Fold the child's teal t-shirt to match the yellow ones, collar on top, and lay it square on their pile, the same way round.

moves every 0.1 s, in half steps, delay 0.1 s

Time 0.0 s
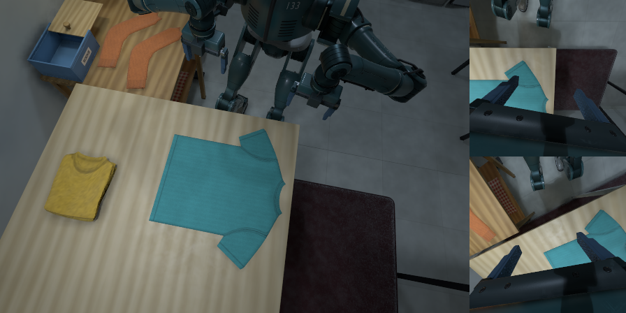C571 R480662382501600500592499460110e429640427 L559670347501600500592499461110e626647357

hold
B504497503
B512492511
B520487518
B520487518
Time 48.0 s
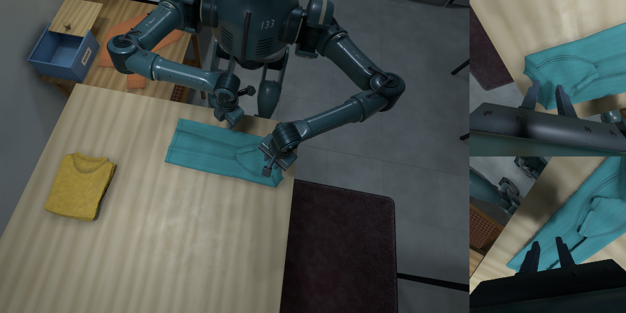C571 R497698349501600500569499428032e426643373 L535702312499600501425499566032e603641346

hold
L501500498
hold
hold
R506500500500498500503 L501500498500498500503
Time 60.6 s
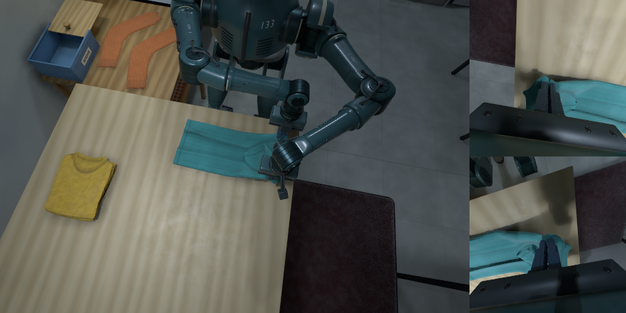C571 R545700338498599484598498478004e473643365 L535702300500600501402500521003e597642343

R500488500 L501490498
R500478500 L498478499
R500470500 L498470499
R500460500 L500460500
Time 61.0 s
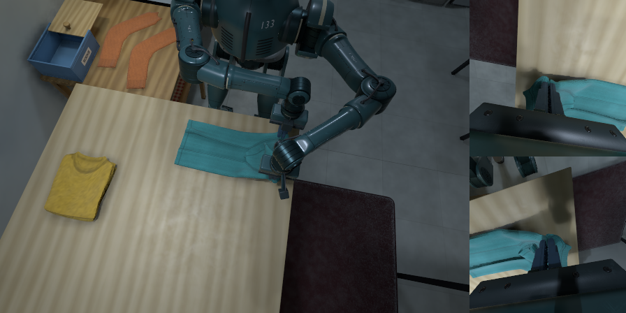C571 R545696338498599484598498478004e473641366 L535698300500600501402500521003e596640343

R500452500 L500452500
R500448500499500502500 L500446500
R500448500 L500446500
R500454500 L500454500499502502500
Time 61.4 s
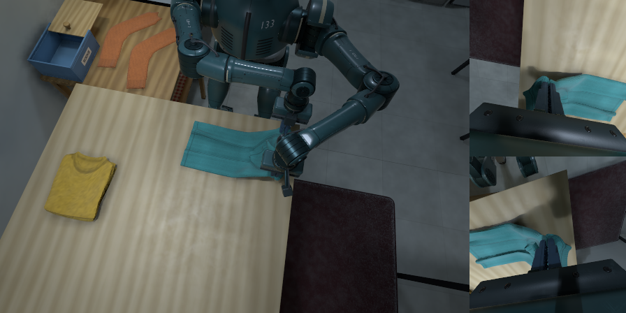C571 R545685338497599484598499478004e474636367 L535687300500600501402500521003e596636344

R498462501 L498464501498502501500
R496476501498500499500 L498476501498500499500
R493488502497500497500 L494488500497500495500
R480498505496500493500 L481498503496500493500
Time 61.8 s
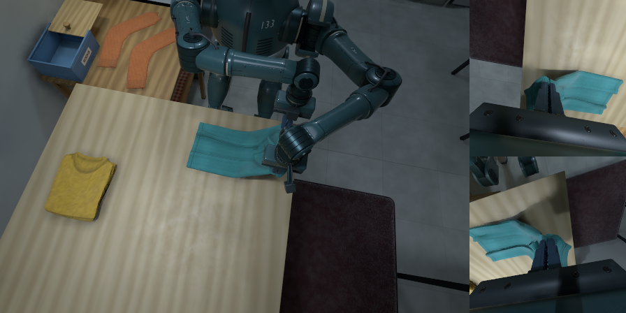C571 R545680338498598483598498478004e474634368 L535682300500600499402500522003e596634345

R464506509495500488500 L465506507495500488500
R449512512493500486500 L449510512493500486500e448484493
R443514514493500486500 L443514512493500486500
R445516512493500488500 L447516513493500488500
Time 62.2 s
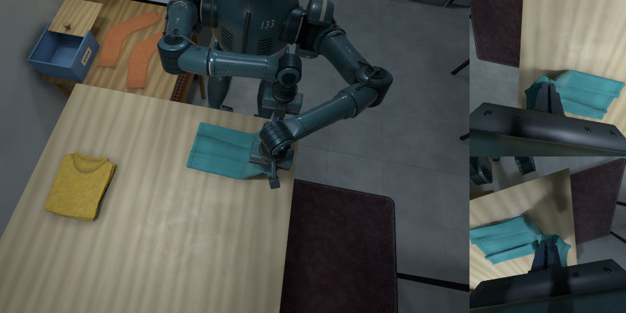C571 R537681340506597478597489478004e462634366 L527683302508600495403509522003e588632343

R453518513493502488500 L451518512493500488500
R458520512492502490500 L456522511493500488500
R458524510494500490500 L458524512492502490500
R458528510494500490500 L460530510492502490500
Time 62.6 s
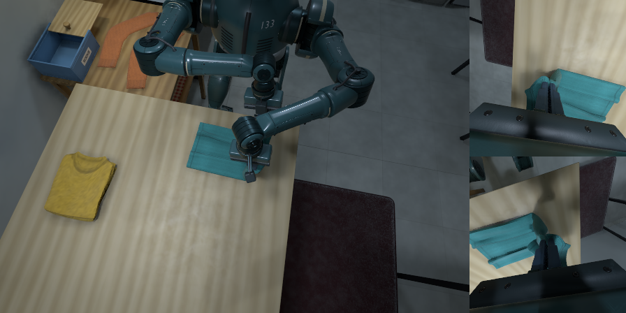C571 R526685342514595473596480479004e446637367 L517687304517598491404519521003e576631342

R461530508495502488500 L460532510495500488500
R463532509495502488500 L460532510495500488500
R463532509493502488500 L461530508494502490500
R463532509492500490500 L463532509494502490500
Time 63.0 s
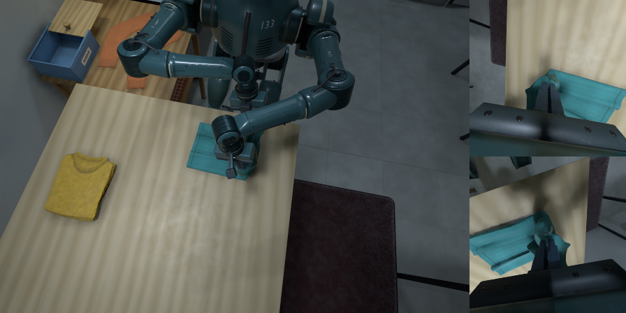C571 R518691344522592468593471479004e433642369 L508693306525596486406528521003e565633341

R463534509494500490500 L463534509494502490500
R463534509494502490500 L463534509494502490500
R463532509494502490500 L464532509494502490500
R464532509494502490500 L466532510494500490500
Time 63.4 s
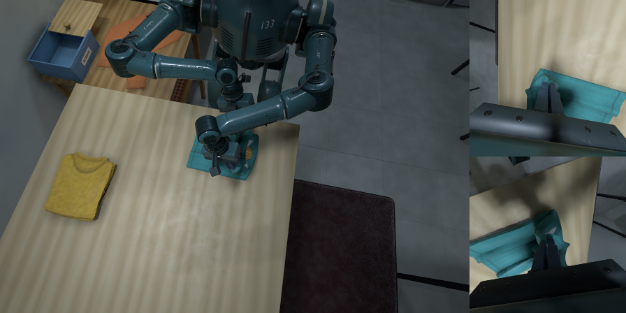C571 R510698346528589464591463480004e421648374 L501700308532593482409535521003e554636342

R469532508496502491500 L467530508494500490500
R471530507496502491500 L469530506496502491500
R476526506496500493500 L476526504496502493500
R480522505495500495500 L481522503
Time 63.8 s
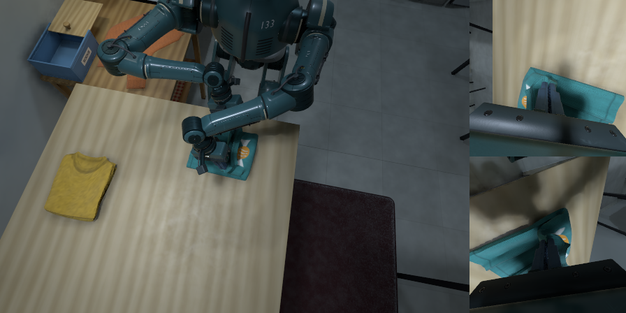C571 R504705348534586460588456480004e412654380 L494707310538590479412542520003e544641344

R486516505497500495500 L485516502497500497500
R491512504 L489512501
R494508500 L494508500499500498500
R496504499 L498504501
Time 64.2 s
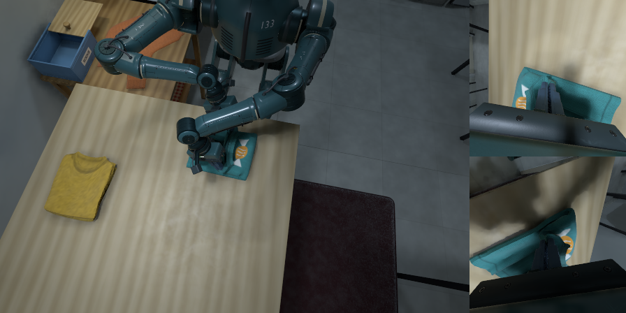C571 R501708348536584459586453481004e407658384 L491710310540589478413545519003e538644346

R498502499
hold
hold
R498500501 L498500499
R495502503499500498500 L494500500
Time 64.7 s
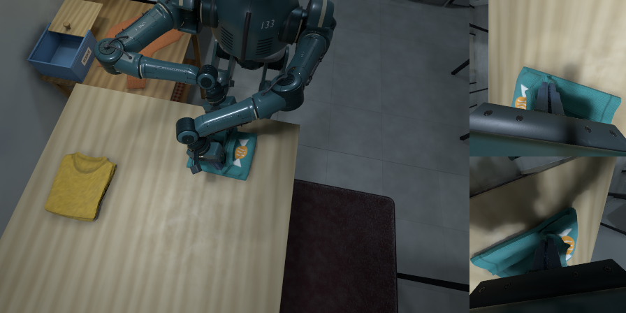C571 R500708348536584459586454481004e407658384 L491710310541589477413545519003e538644346

R489504503 L489502503499502498500
R484506504499502498500 L484504504
R480506505499502498500 L480508505497502497500
R478506507499500496500 L478508505497500497500
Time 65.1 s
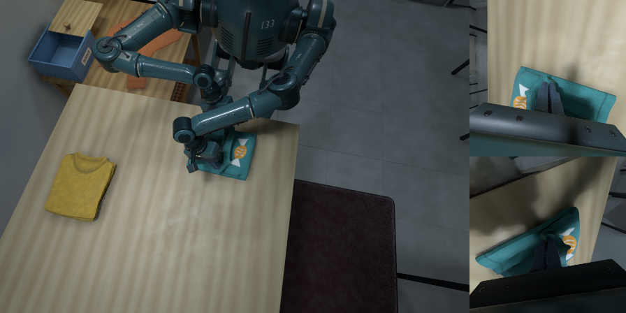C571 R498709349537583458586452481004e405659387 L489711311541588477413546520003e535645347

R474508506499500496500 L478508505497500495500
R474510506499500496500 L478508505497502495500
R478508507499502498500 L480508505
R481506508499502498500 L482506504498502499500
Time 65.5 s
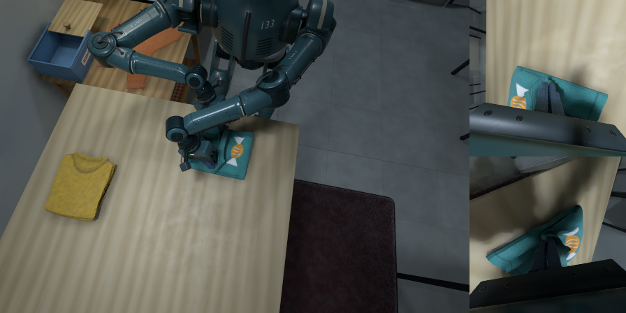C571 R493711350539581457584449481004e399661393 L484712312544586474415549519003e529648351

R488506505499500498500 L487504501498500499500
R491504502 L491504502
hold
hold
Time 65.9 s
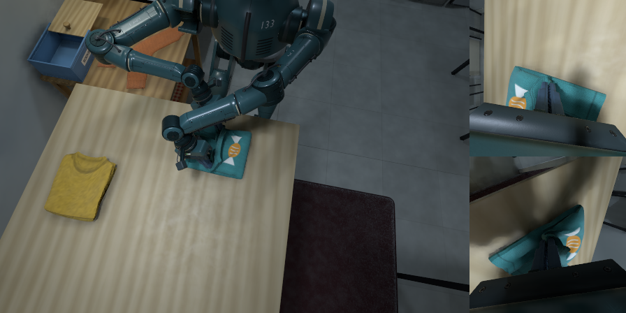C571 R490712351540580456583448481004e397662396 L482713312544586474415550519003e526650353

hold
R500496500 L501496498
R500492500 L501492498
R500484500501500502500 L500484500499500502500
R498478499501500504500 L499478502499502504500
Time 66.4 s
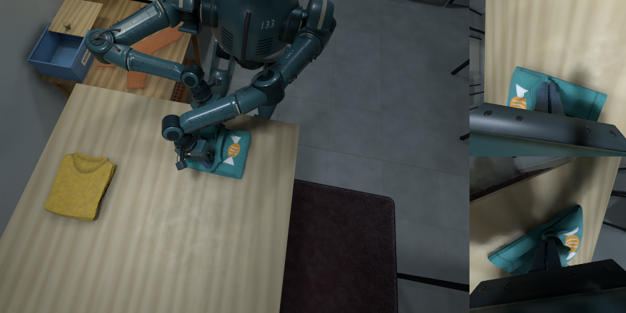C571 R490711351540581456583448481004e396661397 L482712312544586474415550519003e526649353

R498472499500500506500 L498472501498502506500
R494470500502500507500 L496470499500500506500
R492470500502500507500 L494472500500500506500
R489474501502500509500 L491474502500502508500
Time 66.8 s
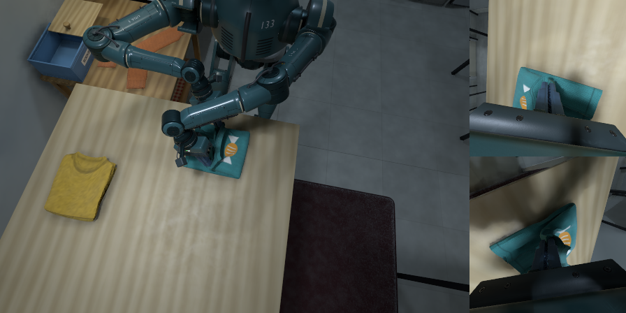C571 R489705351536583457586452480004e397657395 L481707312541587473413546519003e528645352

R484478504502500509500 L487478503499502510500
R480482505499500510500 L482482504499500510500
R476488504499502510500 L480490505500500508500
R476496504499502510500e494482509 L478496505500502508500
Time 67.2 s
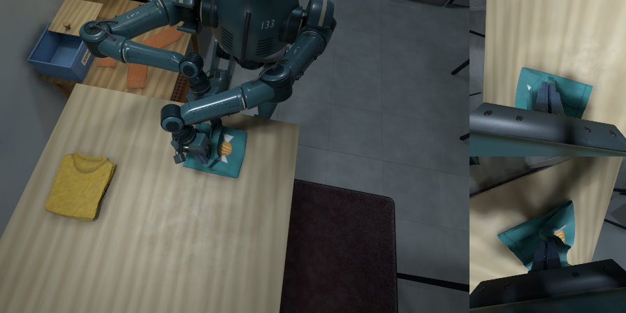C571 R486700352530585457589458480004e397653396 L478702313534590472411540520003e530642351

R478508505 L481510503500502508500
R480518507498500506500 L481520503498500506500
R482528506 L484528504499500504500
R486530505499502504500 L487528503497502503500
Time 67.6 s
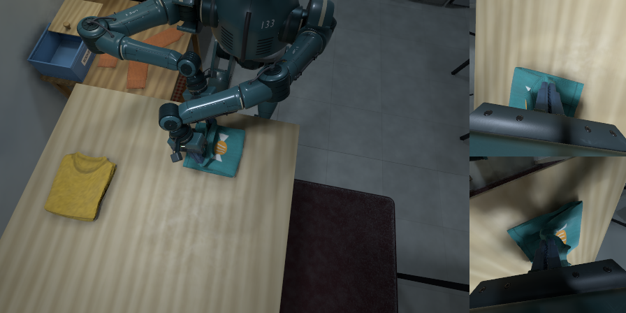C571 R481703353526586457591463480004e395652398 L474705314530591472409536520003e528643352

R489528501499502504500 L491528502497502503500
R491526502 L491528502
R496524501498500499500 L494526500
R498520501498500499500 L498522501
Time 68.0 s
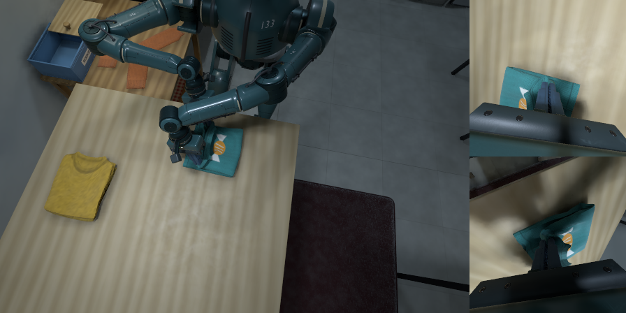C571 R479708353524586456591464479004e394655399 L472711314528591471408535520003e527646352

R498514499 L500514500498500501500
R500510500 L499508498
hold
hold
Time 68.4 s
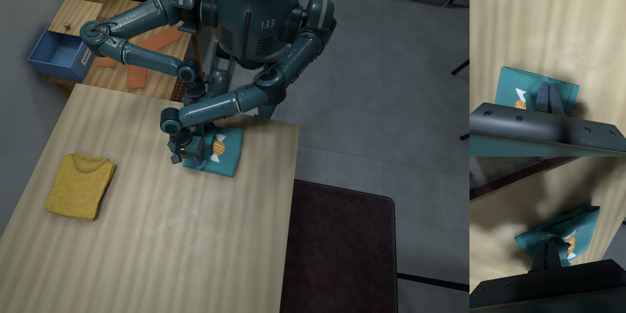C571 R479711353524586455591464480004e394657400 L472713314528591470408534520003e527648352

hold
R500498500500500500538 L502498501500500500539
R500496500 L500496500
R500496500 L500496500
R500496500 L499496502
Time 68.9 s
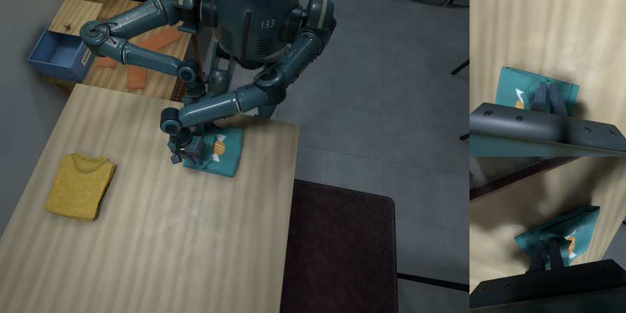C571 R479711353524586455591464480014e394657400 L472713314528591470408534520014e527648352

R500494500 L500494500
R500492500 L500492500
R499492502 L498490499
R499492504 L498488501502500501500
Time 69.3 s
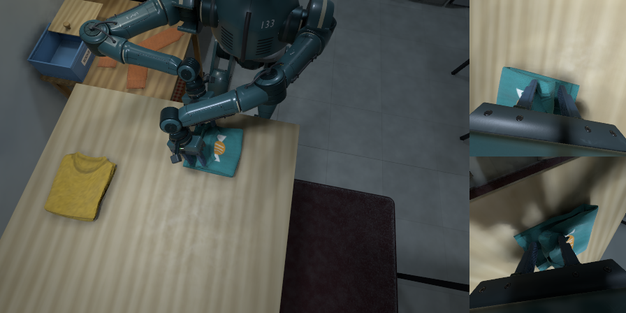C571 R479710353524586455591464480042e394656400 L472712314528591470408534520042e527647352

R497486503501500502500 L497478503503500503500
R497478503503500505500 L497468503505500505500
R499468504505500505500 L497462503507500506500
R498466506507500506500 L499460504509500506500
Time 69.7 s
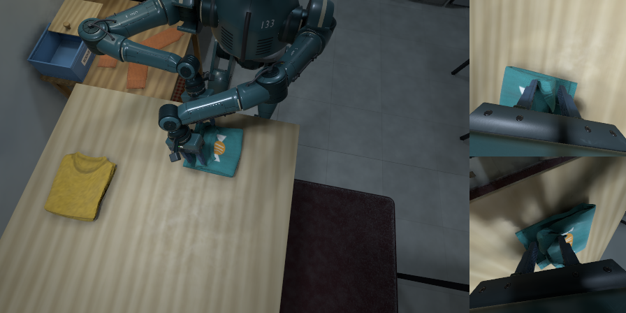C571 R478706354522587456592466479042e395653399 L471706315525593472407531521042e528644352

R499468504509498506500 L504466501512498509500
R500474500510498509500 L509474498515498514500
R507480496513498512500 L520476493515498514500
R516482494515498514500e538464458 L529478491515498514500
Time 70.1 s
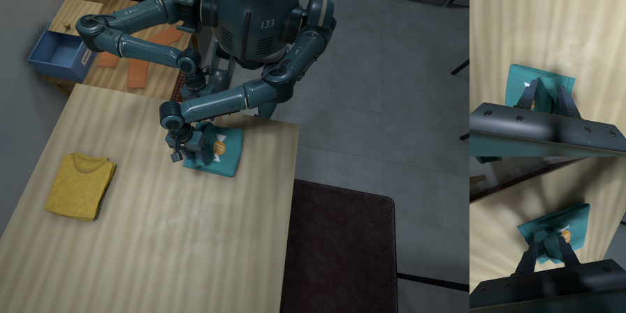C571 R478700354518591462594473478042e398648395 L472700315518596481405522522042e535640349

R523484492516498517500 L542482488515498514500
R530486489516498517500 L552486485515498514500
R537488487516498517500 L559488480515498514500
R539492485515498514500 L563492481513498512500
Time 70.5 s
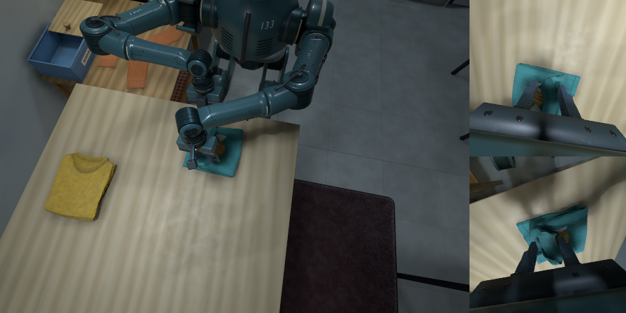C571 R483697353508596472596485477042e405642388 L480696313509599490403511523042e545639344

R538494487513498512500 L558494482512498509500e569496483
R532498488510498511500 L547496486510498509500
R523500492506498508500 L534500490507500506500
R514500493503500503500 L522502493505500503500
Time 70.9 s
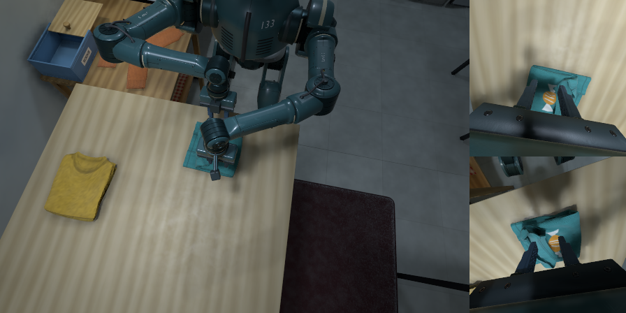C571 R491696350499598481597496478042e418638378 L491695309501600498402501522042e560639340

R505498497502500501500
hold
L500500500
hold
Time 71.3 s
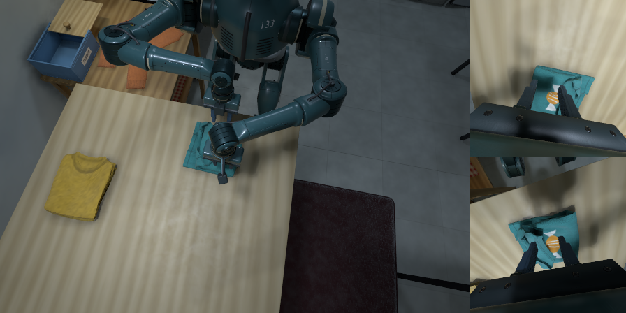C571 R492696349498599483597498478042e420638376 L494695309499600500402499522042e563640340

R502502501
R504504499 L500504500498500499500
R509508498498500501500 L501510502
R516514494496500501500 L503518505496500501500
R525520492493500502500 L504526507494500500500
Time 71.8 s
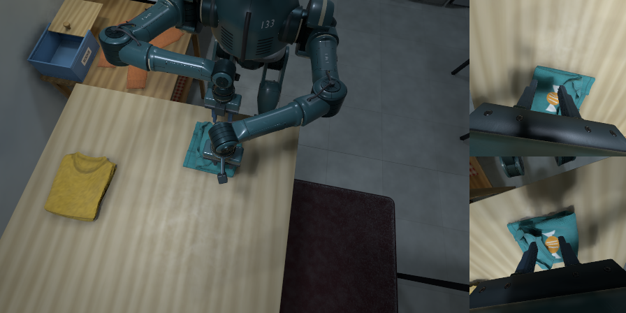C571 R493696349498598483597498478042e421639376 L494696309500600500402500522042e563640340

R528526489489500501500 L506534510491498502500
R530532489487500503500 L505540512491498502500
R527534493487500503500 L503542511489500503500
R520534493485500502500 L501542511487500503500
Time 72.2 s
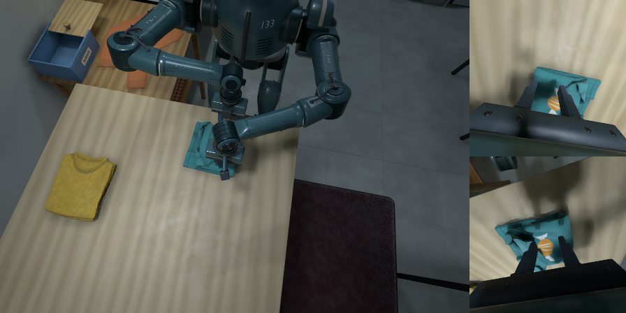C571 R499702347496597476598498478042e427640372 L495702311499600494402500521042e567642339

R507532496485500502500 L500536508487500503500
R498530501489498503500 L494532507489500501500
R482526506491500502500 L480526507491500502500
R471520507494500500500 L464522509493500502500
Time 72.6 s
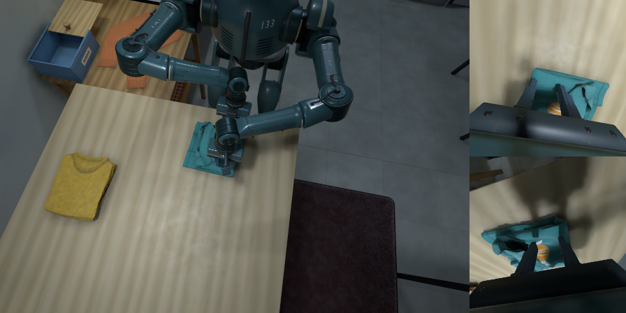C571 R501709347494594466598499479042e430643370 L495711312497599484402500521042e568644338

R465512507 L460512510494500500500
R465504507498500501500 L460504510496500501500
R463500507498500501500 L463500509496500501500
R461500508496500501500 L461500508496500501500
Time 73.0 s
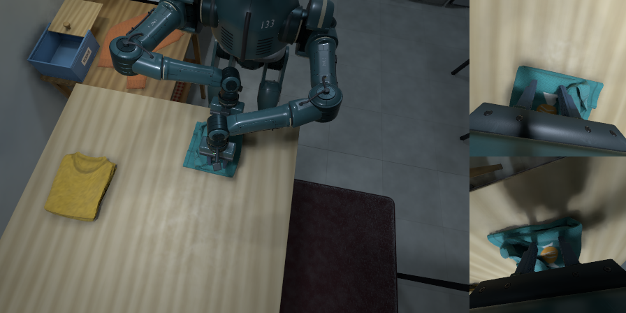C571 R495711348494593464598498478042e425644373 L487713314496598481402501521042e562645339

R458500510 L458500510496500501500
R458500510498500499500 L456500509496500501500
R458500510 L458500510496500501500
R458502510498500501500 L460500510
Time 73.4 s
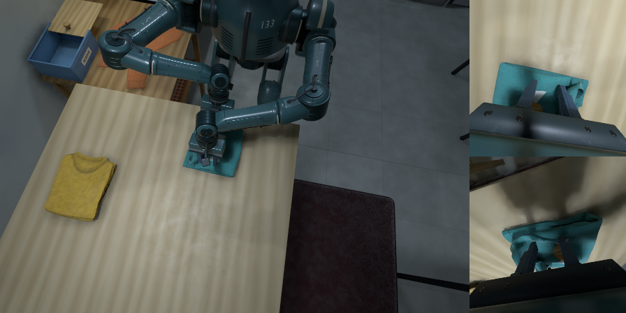C571 R486711350494592461598498479042e417643378 L479713316496597478402501521042e554646340

R460502510 L460500510498500501500
R460502510 L460502510
R461504508 L460506510
R461506508 L460506510
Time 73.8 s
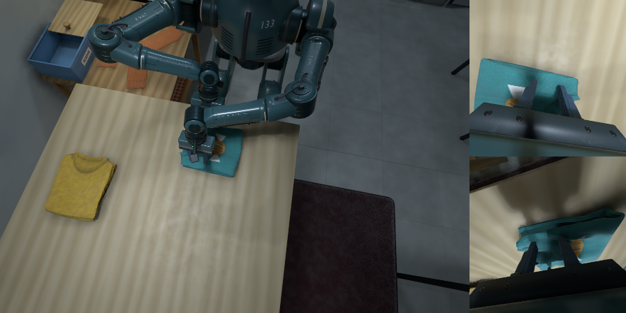C571 R478712352493592460598498479042e409644384 L470713318495597476402501521042e546647342

R462506511 L463506509
R462506511 L464506509
R467506508 L467506508
R472504505 L471504507
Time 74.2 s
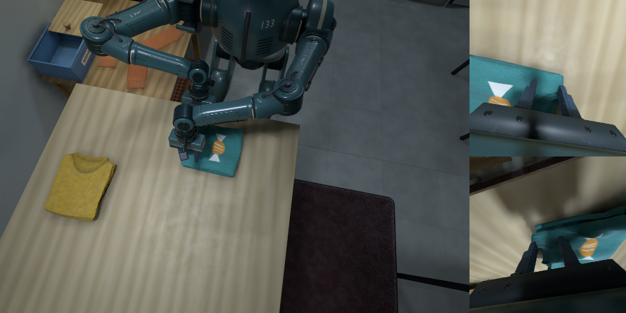C571 R469713354493592460598498479042e402645391 L462715320495597476402501521042e538649346

R478504505 L478504505
R482502504 L482504504
R489502503 L489502503
R491500502 L494500500
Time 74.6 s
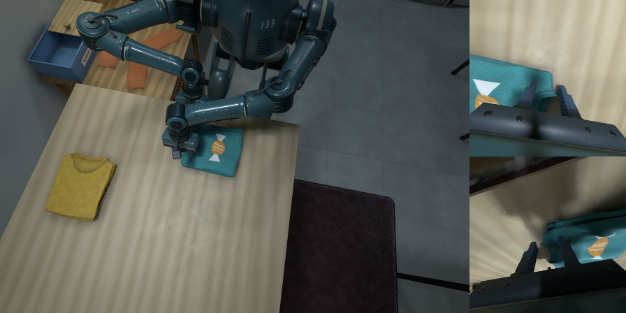C571 R464714355493592460598498479042e398646396 L457716321495597476402501521042e533650348

L498496499
R500498500 L498490499
R500496500 L500478500502500501500
R500494500 L504470501504500499500
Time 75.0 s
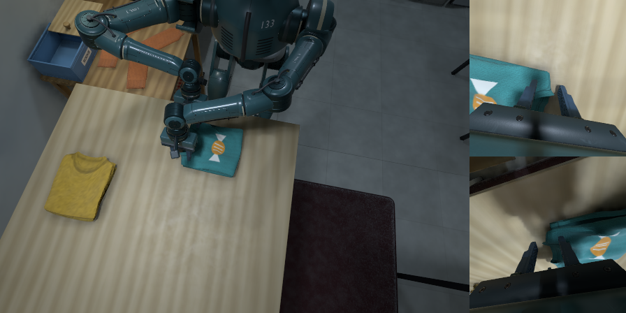C571 R463714355493592460598498479042e397646397 L456715321495597476402500521042e532650349

R500492500 L506460500
R500488500502500501500 L507454498504500499500
R500486500 L513454497504500499500
R500484500502500499500 L522456495506500500500
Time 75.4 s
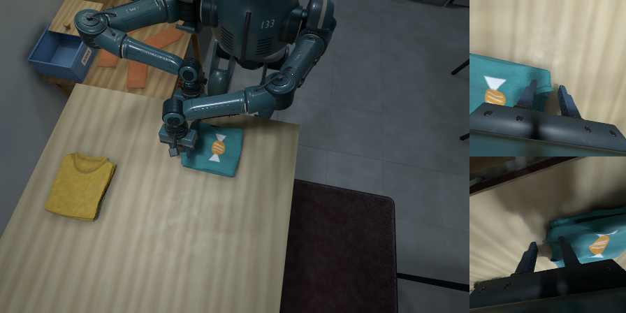C571 R463712355493592461598498479042e397645397 L457707321496598478402500521042e533646349

R500484500e500484506 L539454494506500500500
R500482500 L555454494507500498500
R500480500502500501500 L575454491507500498500e570466477
R500478500 L587458490509500498500
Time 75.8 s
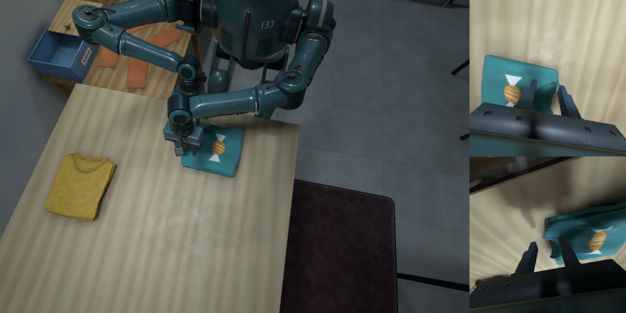C571 R463709355494592462598498479042e397642398 L465697320496598483402500521042e540641346

R500478500502500501500 L598462489509500498500
R502480501502500499500 L602468490509500498500
R502480501504500499500 L604472490507500498500
R502482501506500500500 L603476492507500498500
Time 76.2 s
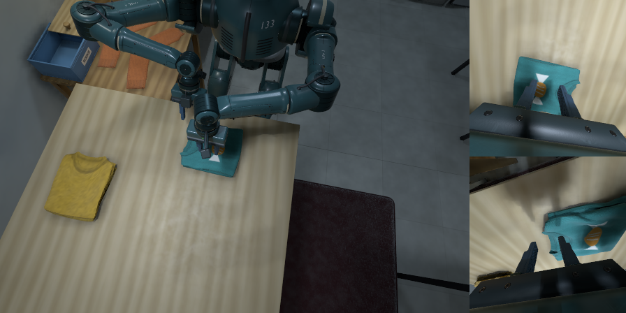C571 R463704355494593463598498479042e397640399 L485689318497599488402500521042e560636341

R504480499506500500500 L599480493507502498500
R506480500507500498500 L594482496507506498500
R508480500507500498500 L589484499505512497500
R508482500506500500500 L588484502505518497500
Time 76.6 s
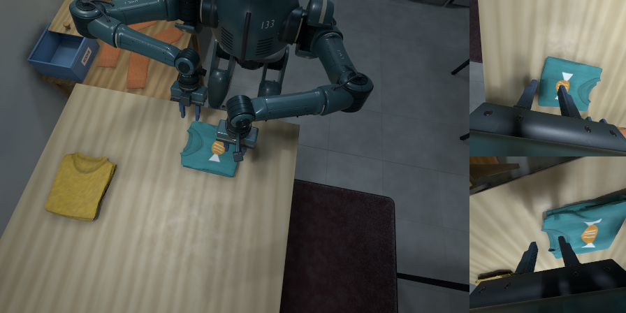C571 R464700355495594468598498479042e397637399 L506685317498600492403500523042e579634341

R513482499506500500500 L588484504505518497500
R515482500507500498500 L589484507502518499500
R515482500507500498500 L590486511502518499500
R516482502508500500500 L589488515502520499500e576502532
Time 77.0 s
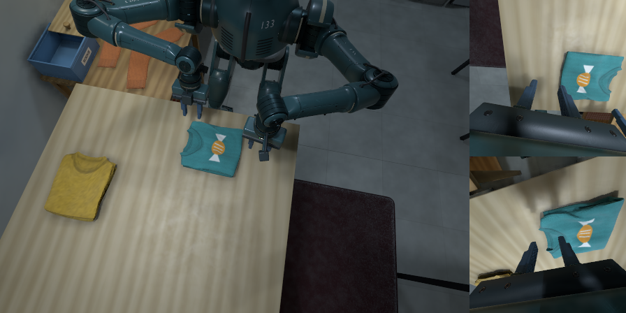C571 R467696355496596472598498478042e399635398 L524681318498600495406500535042e596635344

R518484501508500500500 L589488517503518497500
R518484501507500498500 L588488519503518497500
R518486501507500498500 L590490519502518499500
R518488503 L589492521504518499500
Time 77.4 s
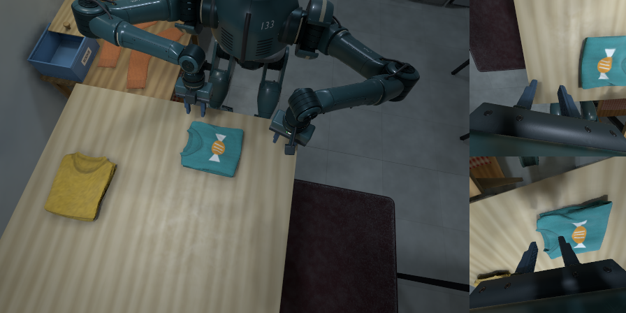C571 R470692355497597477598498478042e402633395 L543679322499600497412501548042e612636352

R518488501504500499500 L583494522504516499500
R515490500504500499500 L575496520502514499500
R512492501504500499500 L564498517501512498500
R510494501 L556498515503512497500
